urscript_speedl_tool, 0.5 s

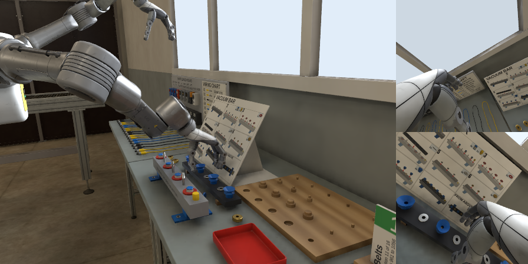R 7 361 963, 0 100 0, 93 0 36, 71, tips 11 7 134, 25 95 135, 6 94 135, -12 96 131. L -159 -91 1338, 0 100 0, -84 0 -54, 104, tips 9 10 133, 25 -112 135, 6 -113 135, -11 -113 131. Camera 415, -1 24 97, 100 5 0

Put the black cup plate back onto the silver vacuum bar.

speedl(in_tool([0.001, 0.000, 0.018, 0.00, 0.00, 0.00]), a=5) # right
rq_move(79) # right
set_thumb([0.000, 0.000, 0.000]) # right
set_index([0.000, 0.000, 0.000]) # right
set_middle([0.000, 0.000, 0.000]) # right
set_ring([0.000, 0.000, 0.000]) # right
speedl(in_tool([0.000, 0.000, 0.000, 0.00, 0.00, 0.00]), a=5) # left
rq_move(0) # left
set_thumb([0.000, 0.000, 0.000]) # left
set_index([0.000, 0.000, 0.000]) # left
set_middle([0.000, 0.000, 0.000]) # left
set_ring([0.000, 0.000, 0.000]) # left
